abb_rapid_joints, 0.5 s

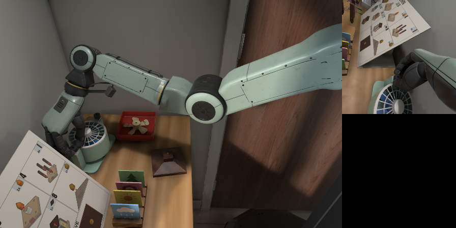R joints 17 48 57 35 -90 -65, 778 -84 865, 1 0 -100, 60 80 1, 15, tips 20 39 149, 31 72 150, 9 74 150, -13 48 80. Torso joints 570. Base. Camera 466 412 1426, 3 -76 -65, -100 -4 0
MoveAbsJ [16.9,47.9,57.3,34.6,-90.2,-65.0], vmax, fine, tool0;
g_MoveTo 15.4;
Set_thumb [19.6,38.5,148.9];
Set_index [31.2,72.4,150.0];
Set_middle [8.6,73.7,149.9];
Set_ring [-13.1,48.5,79.6];
Set_torso [570.2];
Set_base [0.0,0.0,0.0];

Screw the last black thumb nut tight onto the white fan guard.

g_MoveTo 0.0;
Set_thumb [19.5,42.3,148.2];
Set_index [30.8,70.6,149.8];
Set_middle [7.6,71.9,148.9];
Set_ring [-13.1,48.5,73.7];
